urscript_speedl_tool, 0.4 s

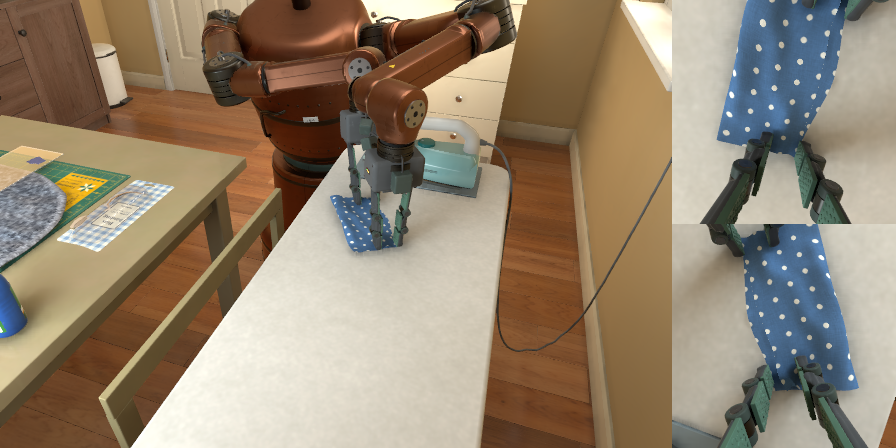R 67 577 914, 5 98 -20, -97 -1 -25, 30. L 101 578 760, -1 100 0, 97 1 25, 30. Camera 1302, 0 59 81, 100 0 0

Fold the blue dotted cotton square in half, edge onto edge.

speedl(in_tool([0.009, 0.003, -0.057, 0.07, -0.03, -0.18]), a=5) # right
rq_move(200) # right
speedl(in_tool([0.001, 0.006, -0.054, 0.03, 0.02, -0.18]), a=5) # left
rq_move(200) # left
